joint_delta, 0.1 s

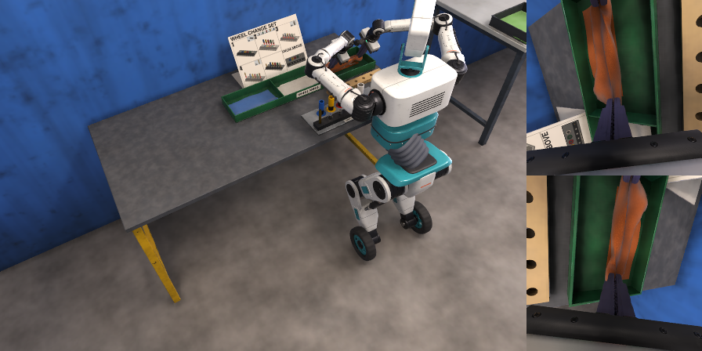R joints 103 32 -103 90 -104 69 -29, 621 -147 890, 48 1 -88, 88 3 48, 2. L joints 100 15 -98 81 -106 76 161, 618 41 889, 47 1 -88, -88 -3 -47, 3. Torso joints 259. Base. Camera -1051 1111 2264, 62 -22 -76, -42 -90 -8

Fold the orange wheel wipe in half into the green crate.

R494503499509507505504498 L494501499510505506506497 B500500500
